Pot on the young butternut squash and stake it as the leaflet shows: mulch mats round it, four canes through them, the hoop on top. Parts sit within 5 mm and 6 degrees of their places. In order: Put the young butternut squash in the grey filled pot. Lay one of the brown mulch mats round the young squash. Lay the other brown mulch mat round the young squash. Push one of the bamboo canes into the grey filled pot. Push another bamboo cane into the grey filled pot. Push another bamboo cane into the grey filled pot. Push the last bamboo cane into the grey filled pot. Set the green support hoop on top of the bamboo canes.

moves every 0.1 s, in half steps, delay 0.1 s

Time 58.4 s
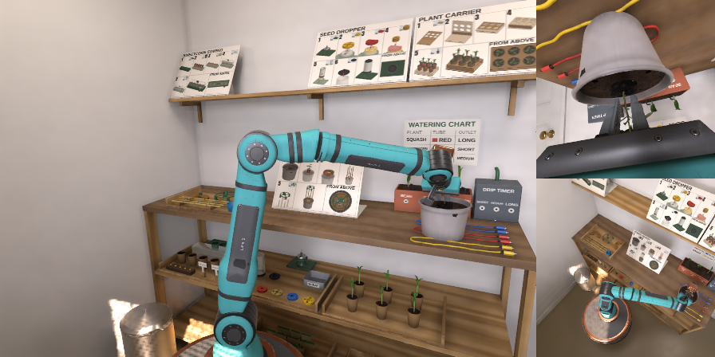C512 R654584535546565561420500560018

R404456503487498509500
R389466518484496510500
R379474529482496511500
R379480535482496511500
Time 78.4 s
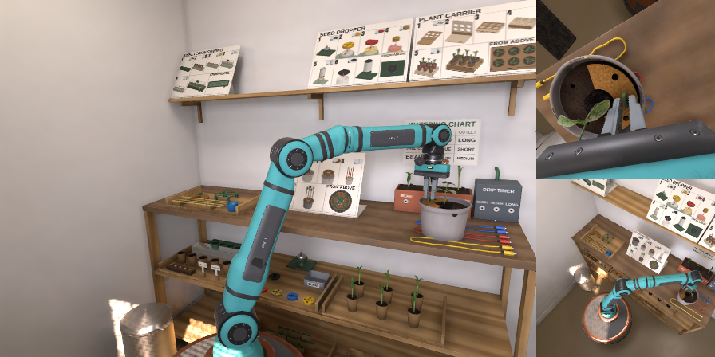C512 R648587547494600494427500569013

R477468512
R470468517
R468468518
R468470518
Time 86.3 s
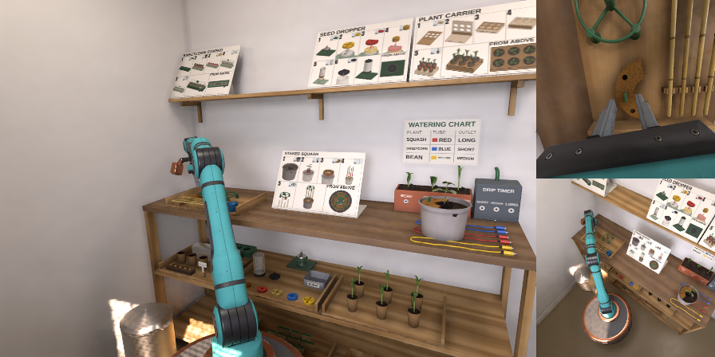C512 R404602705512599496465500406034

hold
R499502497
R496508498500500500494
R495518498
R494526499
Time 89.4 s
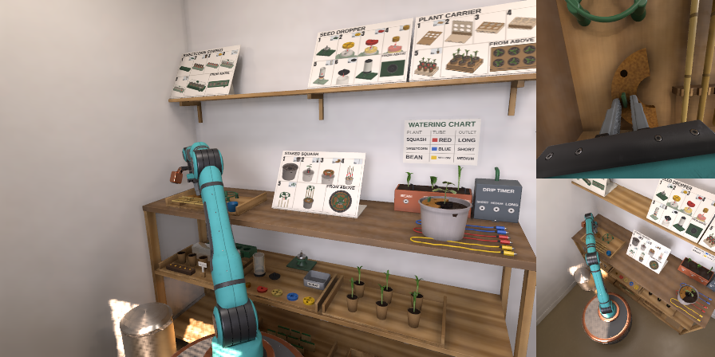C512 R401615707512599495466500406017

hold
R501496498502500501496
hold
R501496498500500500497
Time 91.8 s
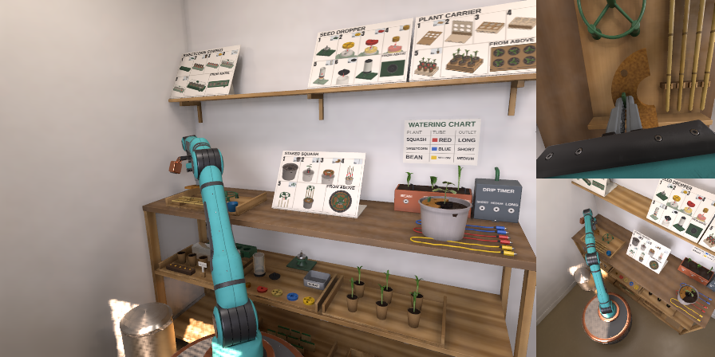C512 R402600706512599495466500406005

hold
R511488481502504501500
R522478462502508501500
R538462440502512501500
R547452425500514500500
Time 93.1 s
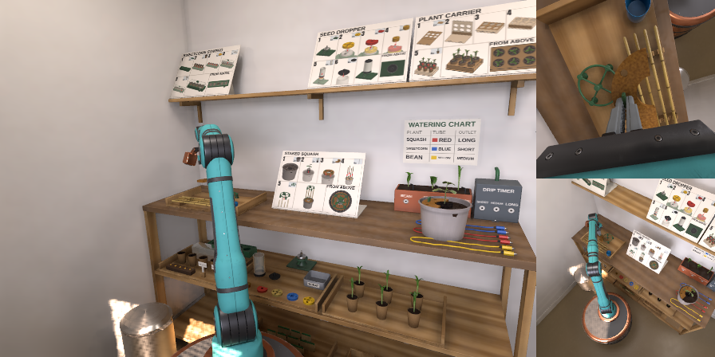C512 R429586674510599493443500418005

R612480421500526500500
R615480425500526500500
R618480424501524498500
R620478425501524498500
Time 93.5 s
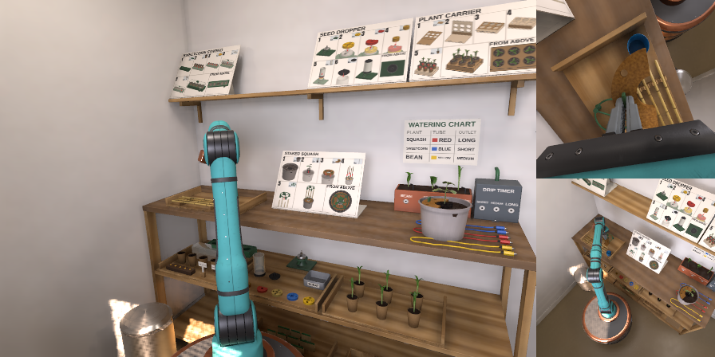C512 R448583661508599491430500428005

R618476424499524497500
R615478425498524499500
R613482424498524499500
R611486425501524498500
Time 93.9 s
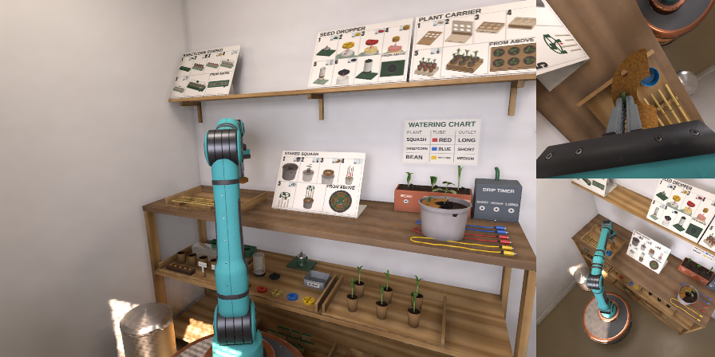C512 R469580648507599490421500439005

R611486425501526498500
R608486426501526498500
R613488426498526499500
R614488427498524499500
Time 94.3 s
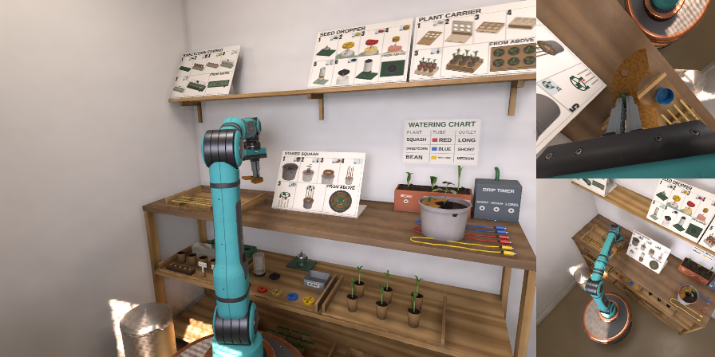C512 R488578635505599490412500452005

R616488428499524497500
R614486429501524498500
R612484428501524498500
R612484428499524497500
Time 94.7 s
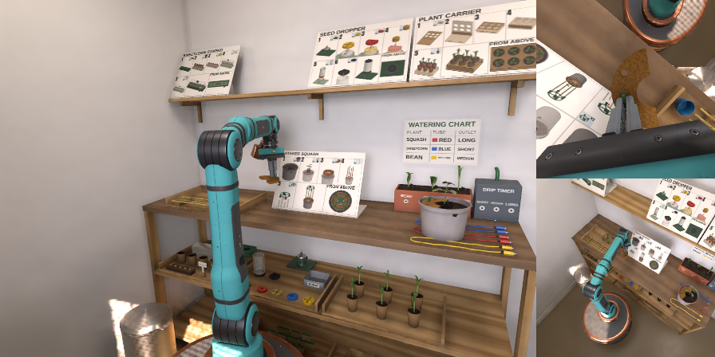C512 R508576623504599489406500466005

R611482425499524497500
R611480421499526497500
R611480421498526499500
R613482424498526499500
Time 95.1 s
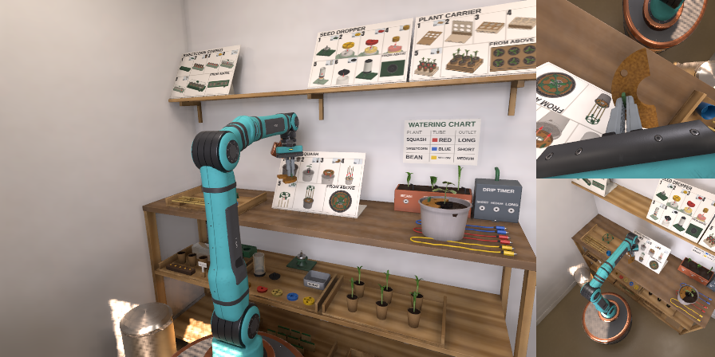C512 R527573610502599488402500481005

R616484428498524499500
R617484426499524497500
R616480423499524497500
R614478422499524497500
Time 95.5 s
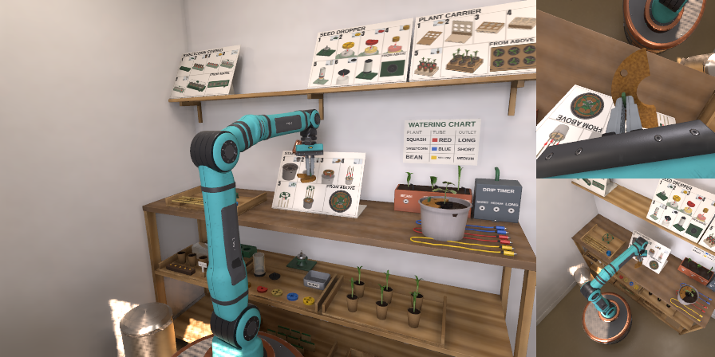C512 R547571597500599488400499496005

R614478422499524497500
R615480425499524497500
R617482426498524499500
R616482428498526499500
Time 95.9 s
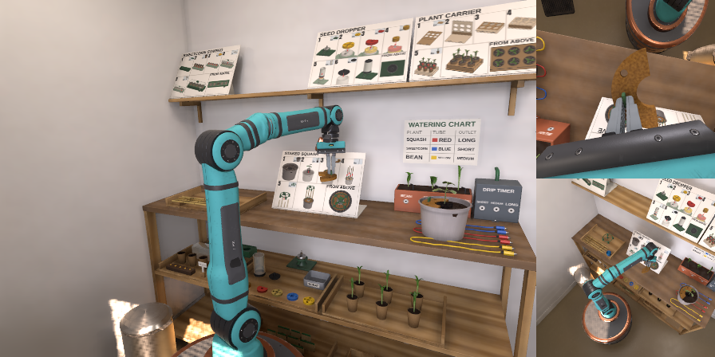C512 R567568584499599488401500511005

R615484429498526499500
R613484430499524497500
R613486430499524497500
R614486427498524499500
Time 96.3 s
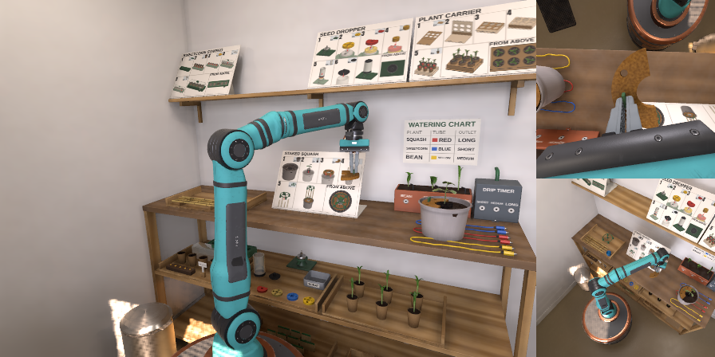C512 R587565571496599489404500527005

R616486428498524499500
R617482430498524499500
R615482429499524497500
R614484429498526499500
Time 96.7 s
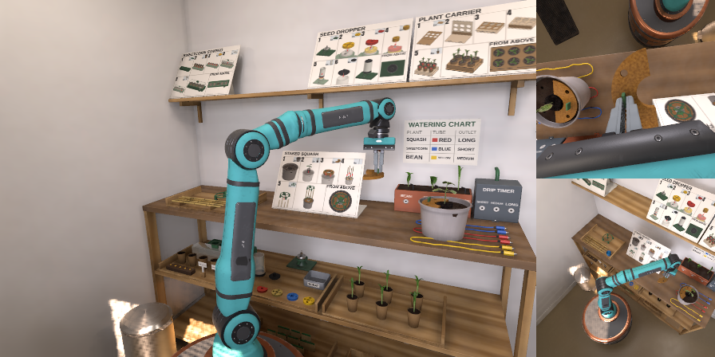C512 R607563559495599489409500540005

R612486428498526499500
R612486428498524499500
R613488430498522499500
R615490431498520499500
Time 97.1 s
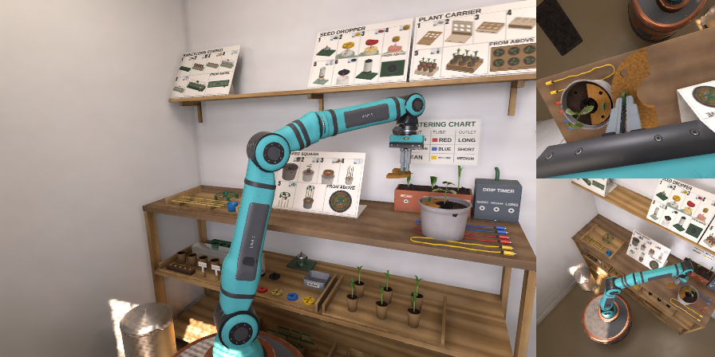C512 R627561547493599490416500554005

R617496436498516499500
R616500438498512499500
R619504442500510500500
R621506445500510500500
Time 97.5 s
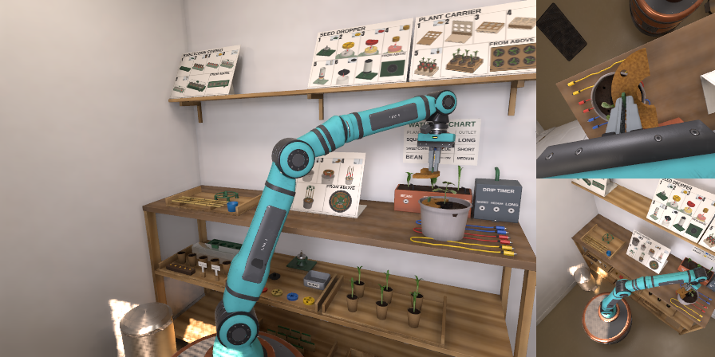C512 R648560535492599490422500563005

R617506450498508499500
R607506454498506499500
R585504464498504499500
R563502472500504500500
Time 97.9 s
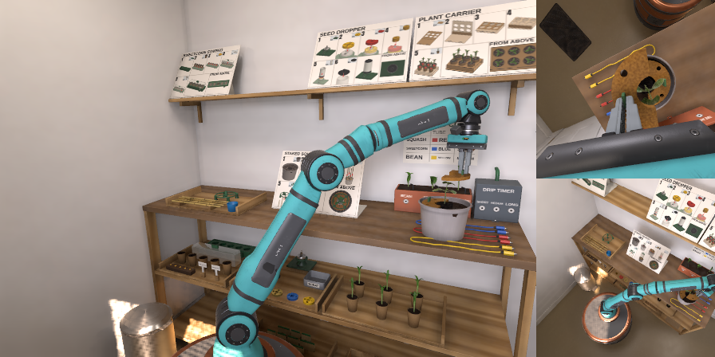C512 R668561526492599491426500567005

R537502486
hold
hold
hold
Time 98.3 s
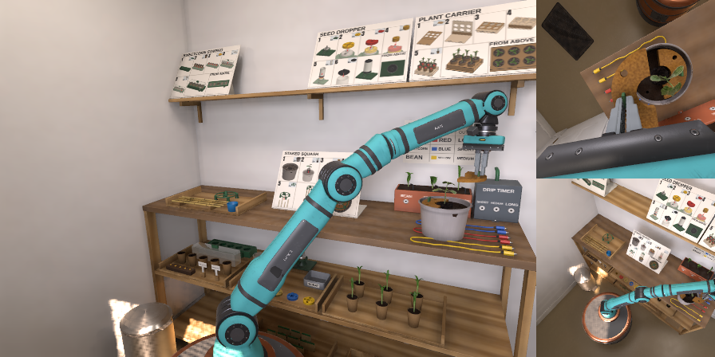C512 R677562523491599491427500568005

hold
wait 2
R496496500
R493496501
hold
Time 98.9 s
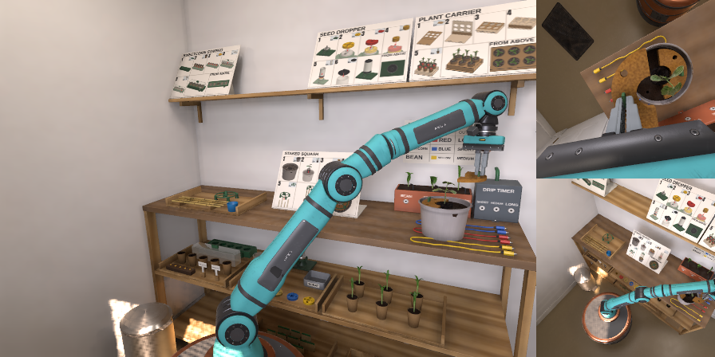C512 R677562523491599491427500568005

hold
hold
hold
R496510498
R496526498
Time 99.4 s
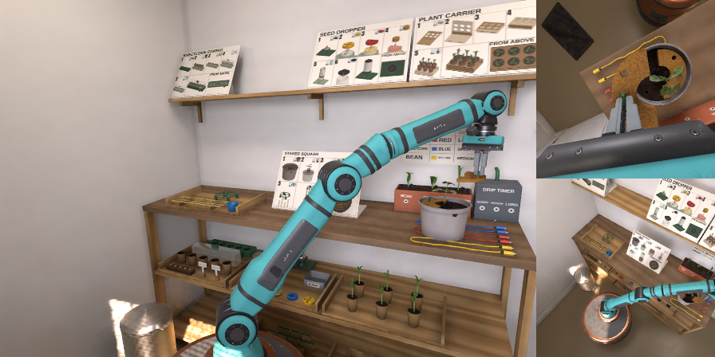C512 R677562523491599491427500568005

R496546498
R496556500
R496562498
R498562499
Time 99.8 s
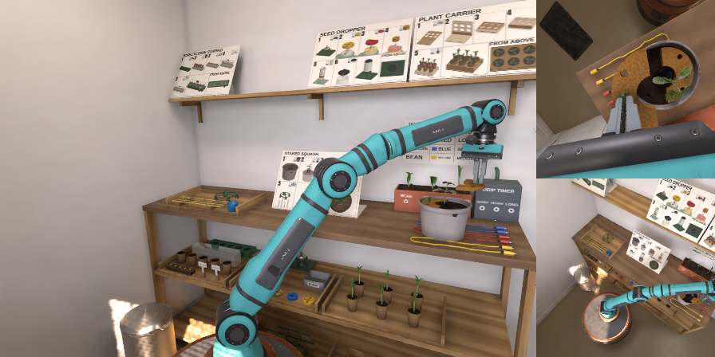C512 R677570523491599491427500568005

R499552497
R499538497
R497522497
hold
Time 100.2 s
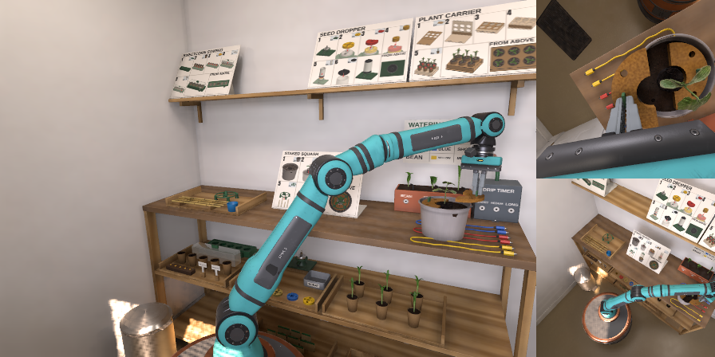C512 R677580523491599491427500568005

hold
hold
R494498504
R487500509
R478504514
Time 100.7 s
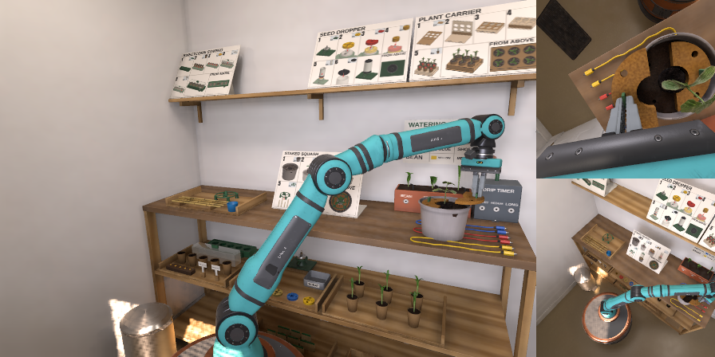C512 R677581523491599491427500568005

R473504516
R470504517501502498500
R469504521
R468508523
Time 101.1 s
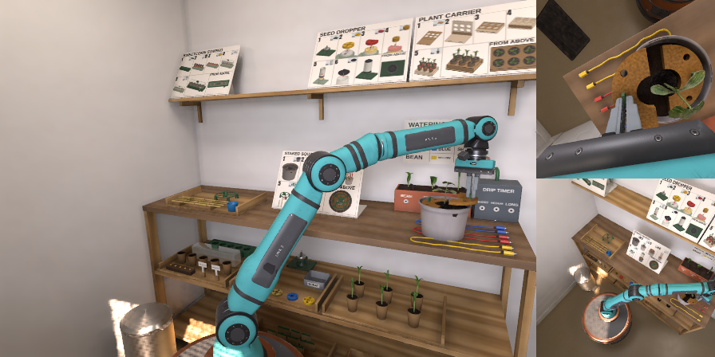C512 R673582526491599491427500569005

R466508522
R471514515
R481516509
R489516504
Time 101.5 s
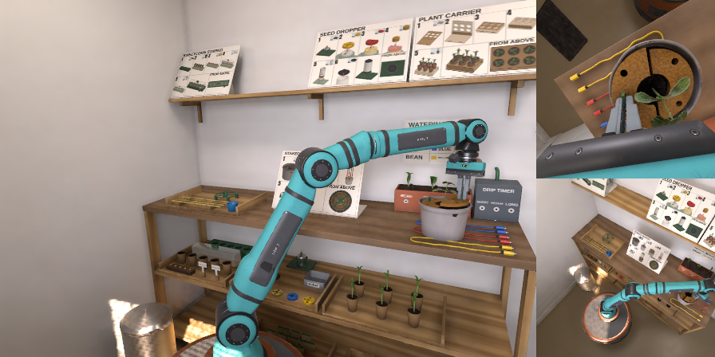C512 R668585529492599491428500569005

R492516503
hold
hold
hold
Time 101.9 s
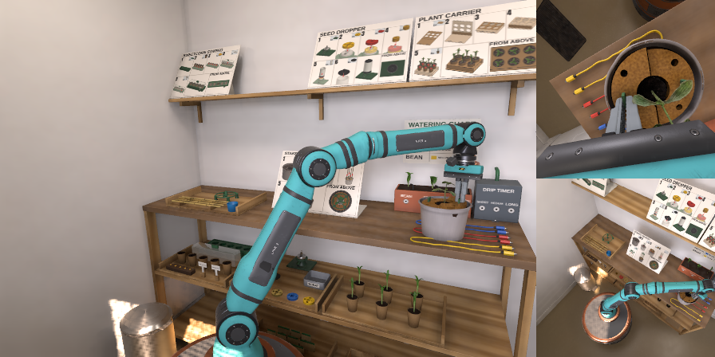C512 R667587530492599491428500569005

R498500499
hold
R498502499
R498504499498500499500
R498506499
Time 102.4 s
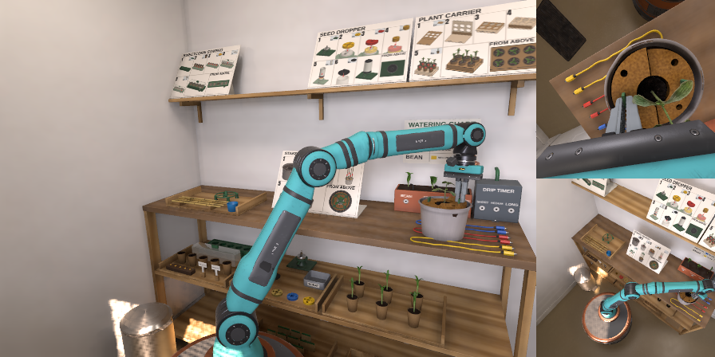C512 R667587530492599491428500569005

R499510502497500501500
R499514502
R499516502
R497516501
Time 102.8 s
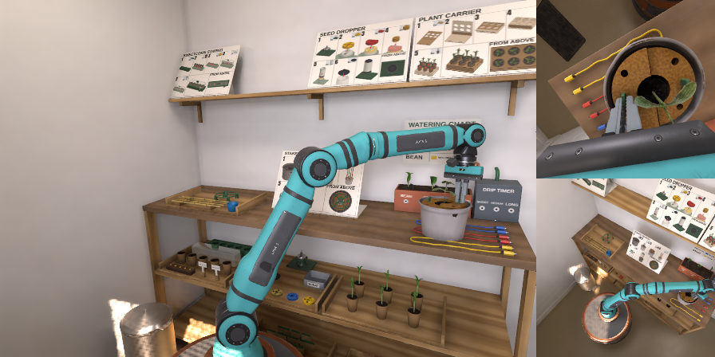C512 R667588530491599491428499569006

hold
hold
hold
hold
R498508499
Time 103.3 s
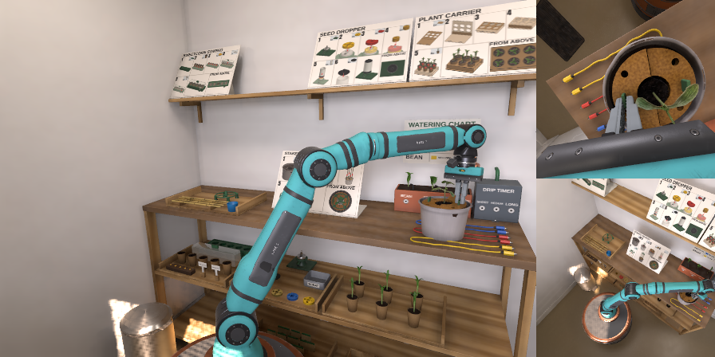C512 R667588530491599492428499569006

R498504499
R498500499
R497498501
R500498500
hold
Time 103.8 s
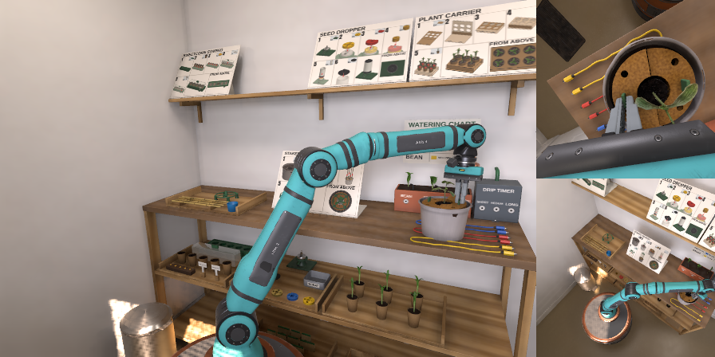C512 R667588530491599491428499569005

R500496496
R499502497
R499504497
R498506499
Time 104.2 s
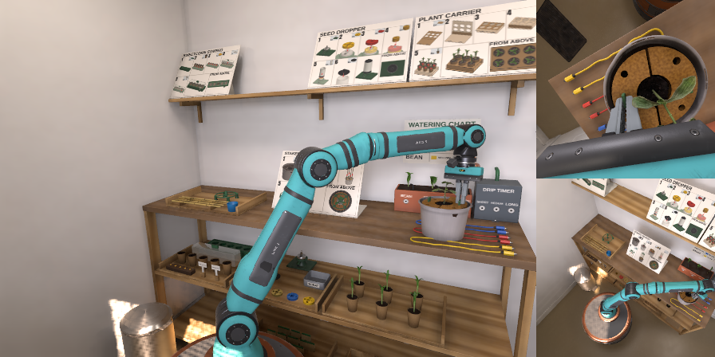C512 R667589530491599490428500569005

R498506499
hold
hold
hold
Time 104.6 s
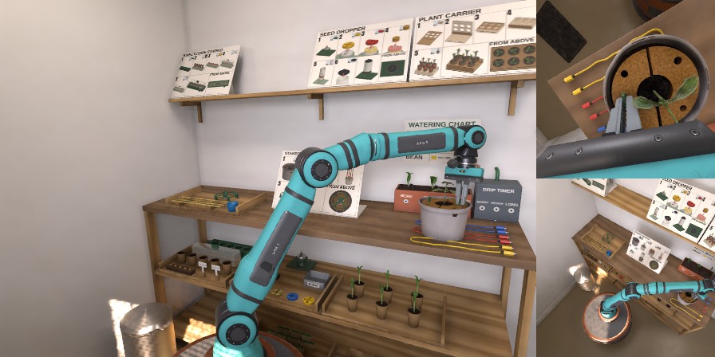C512 R667589530490599490428500569005

R496502498
hold
R497504497
hold
R496504498
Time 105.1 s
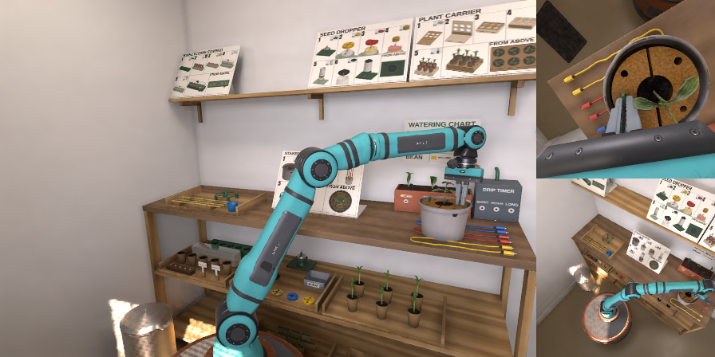C512 R667590530490599490428500569005

R496504498
R496504500
hold
hold
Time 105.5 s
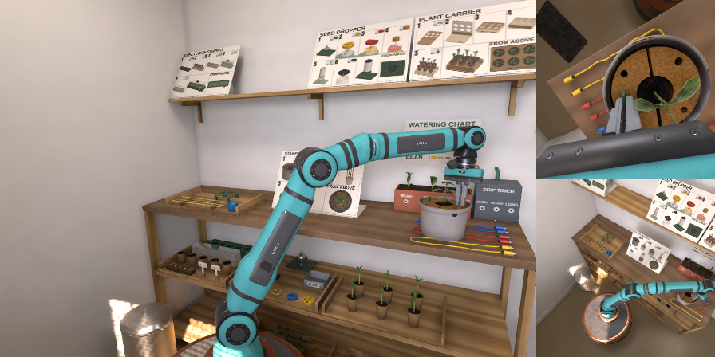C512 R667590530491599490428500569005

hold
R497504501
R496504500
hold
R493504501
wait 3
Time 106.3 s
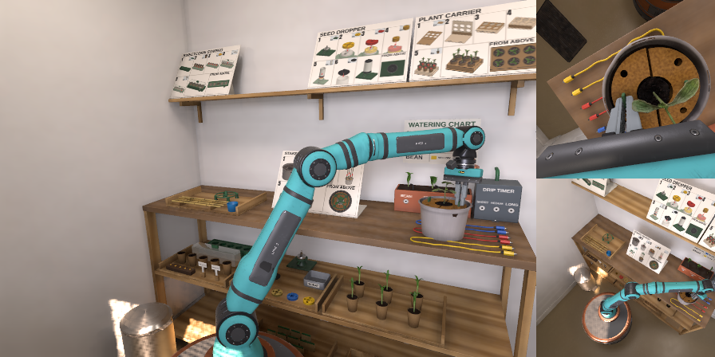C512 R667590530491599490428500569005

hold
R497504501500500500515
R497504501500500500508
hold
hold
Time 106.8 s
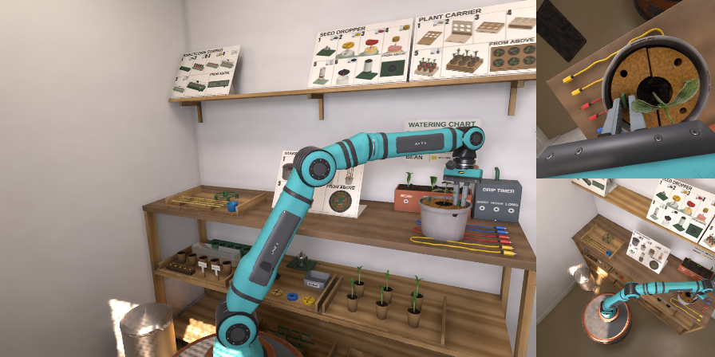C512 R667590530491599490428501569013

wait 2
R498490499
R501478498
R508460493501498498500
R515444487504496495500
R522436479507492494500
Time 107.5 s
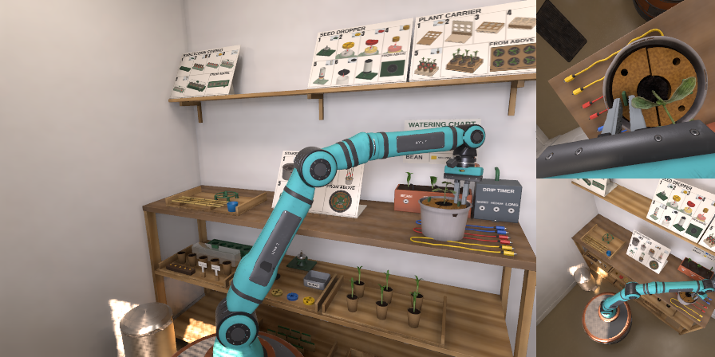C512 R667588530491599490427501569013

R524430476510490492500
R513430477510482492500
R495428482513476491500
R477428492513468491500
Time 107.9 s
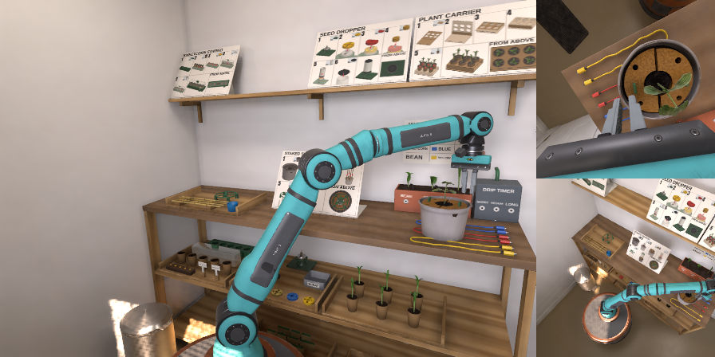C512 R672577526496600495423500564013

R466430498513466491500
R459444503510464493500
R456462509506462496500
R453480512501462498500
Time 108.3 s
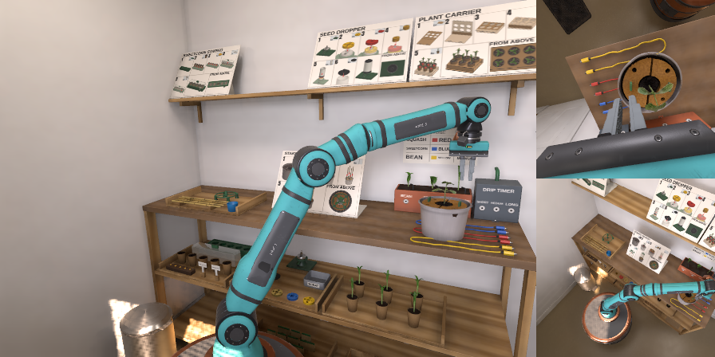C512 R667565526502600502412500548013

R452490513500460500504
R450494514497460501500
R451496515497460501500
R451496517497460501500
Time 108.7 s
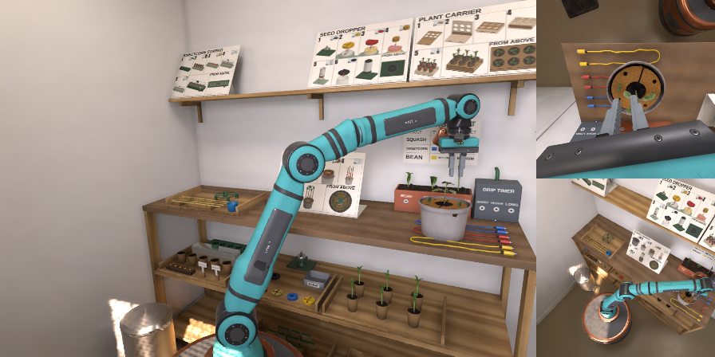C512 R659563528501600503403501525017

R450496519497460501500
R447494520497460501500
R447492520497462501500
R452492518497464501500
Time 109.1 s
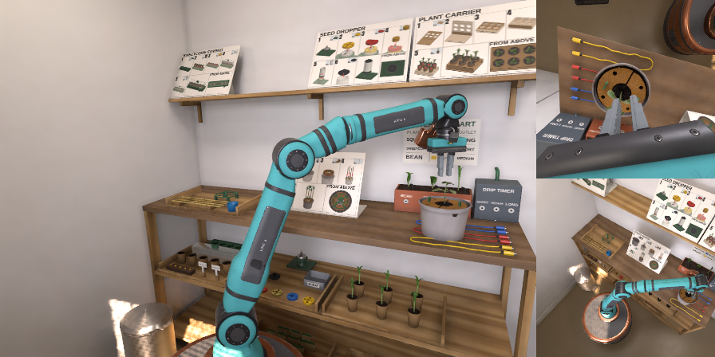C512 R651563531501600501400501501017

R458492516497468501500
R467494514497472501500
R473494512500478500500
hold
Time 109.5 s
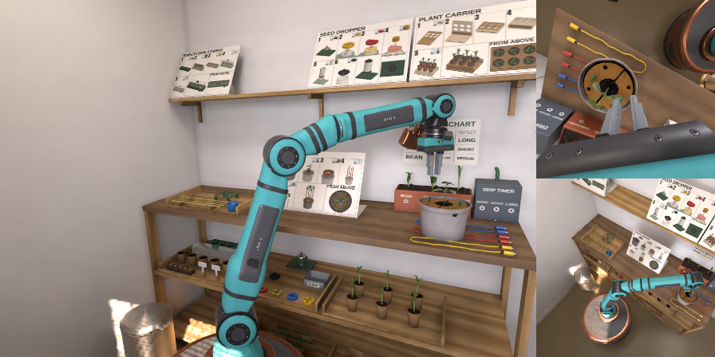C512 R644562534500600499402500480017

R490496502500494500500
hold
hold
R479500508502500501500
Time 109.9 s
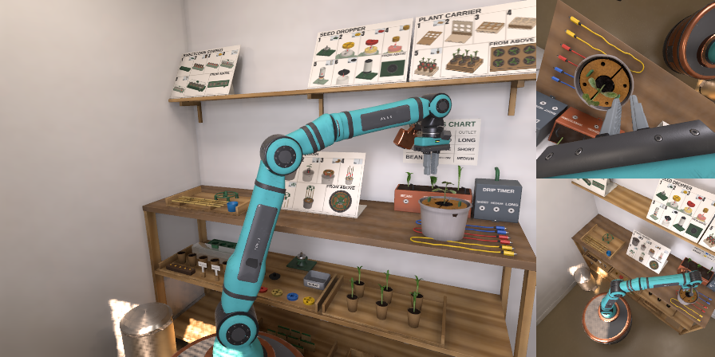C512 R642562535500600499403500474017

R459502519504498502500
R431506532505494502500
R412506539505492502500
R399510549506490505500
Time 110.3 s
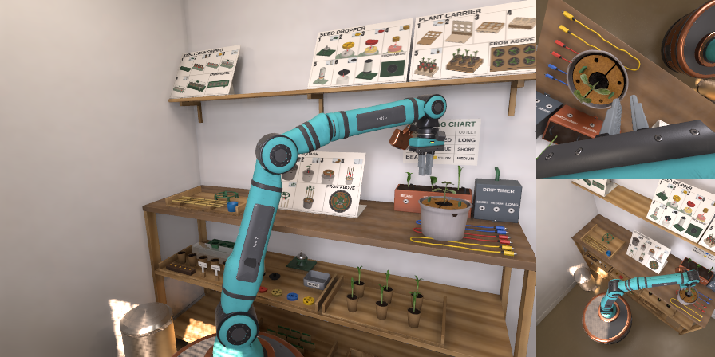C512 R636563538499600501404499473017

R389510555508488506500
R384510562508488506500
R381512560508488506500
R381512558508488506500
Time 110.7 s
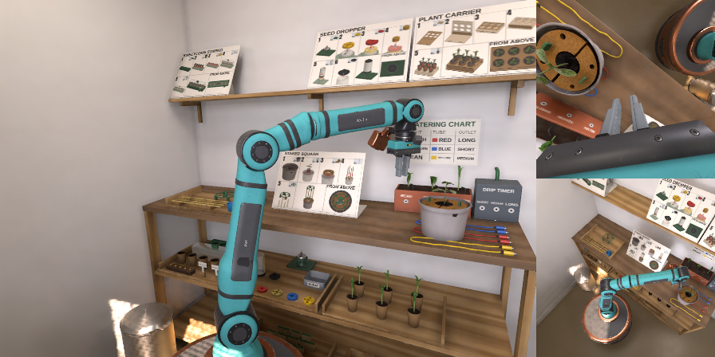C512 R618565547496600504406498467017

R385512555510488507500
R387510556510488507500
R387510556510488507500
R384510553507488508500
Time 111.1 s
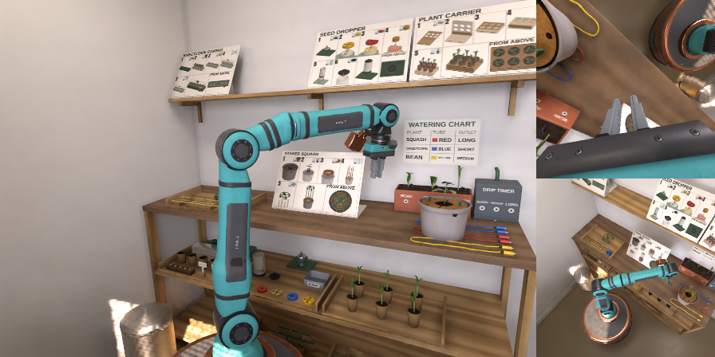C512 R598568558492599509409497460017

R380508551507488508500
R379508553508488506500
R378508557510488507500
R379508559510488507500
